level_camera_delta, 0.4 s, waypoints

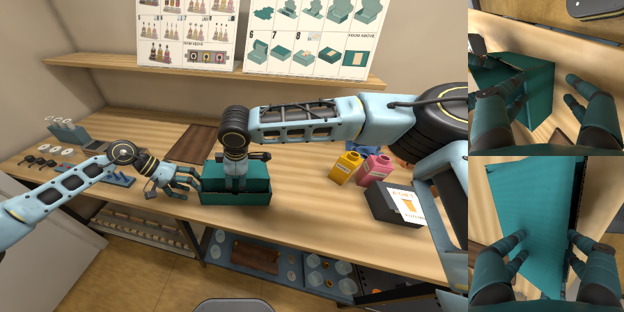R 5 387 323, 0 97 24, -1 24 -97, 58, tips 18 -38 131, 19 37 131, -19 37 132, -19 -38 131. L -142 436 309, 69 73 1, -73 69 0, 58, tips 19 37 131, 19 -37 131, -19 -37 131, -19 37 131. Base. Head 0 43. Camera 495, 0 68 73, 100 0 0

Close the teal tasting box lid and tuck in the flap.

R499505469497500500495t500500500i500495499m500496499r500500500 L500510500499500503485i500518498m500515499r500501499 B500500500
